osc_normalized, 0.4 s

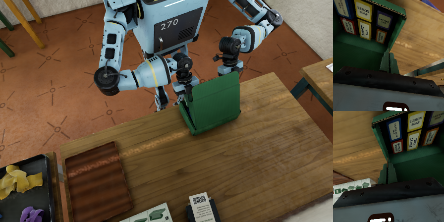R 440 -129 165, 45 -4 -89, 13 99 2, 2. L 454 102 165, 46 -3 -89, 0 100 -3, 2. Base. Camera 845 -425 999, -44 19 -88, 45 89 -3

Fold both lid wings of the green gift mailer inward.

[-0.082, 0.007, -0.094, -0.012, -0.234, 0.005, 1.00, -0.085, 0.001, -0.097, -0.014, -0.239, -0.004, 1.00, 0.000, 0.000, 0.000]
